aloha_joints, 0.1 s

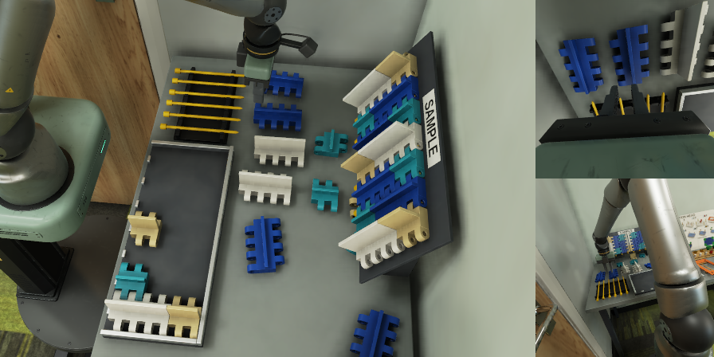R joints -6 24 21 104 -9 56 34, 482 193 881, -4 -1 -100, -5 -100 1, 22. Torso joints 401. Base. Camera 571 -529 1695, -5 53 -84, 99 10 0
[-0.107, 0.411, 0.373, 1.819, -0.161, 0.981, 0.599, 0.20, 0.401, 0.000, 0.000, 0.000]

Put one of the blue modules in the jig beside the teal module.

[-0.199, 0.499, 0.361, 1.704, -0.198, 0.988, 0.691, 0.20, 0.401, 0.000, 0.000, 0.000]
